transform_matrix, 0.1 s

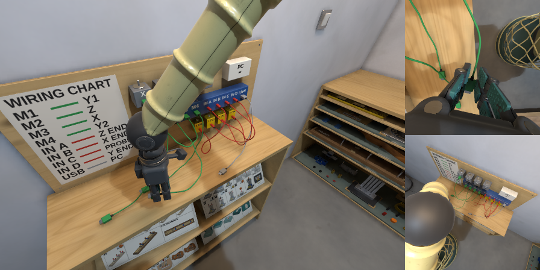R 599 27 912, 1 0 -100, -93 36 0, 19. Camera 277 96 1387, 64 -42 -64, -55 -84 1
matrix: -0.365 -0.931 0.007 0.599 -0.931 0.365 0.005 0.027 -0.007 -0.005 -1.000 0.912; gripper: 0.019

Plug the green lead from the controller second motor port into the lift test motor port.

matrix: -0.491 -0.871 0.001 0.590 -0.871 0.491 0.003 -0.003 -0.003 0.001 -1.000 0.919; gripper: 0.000
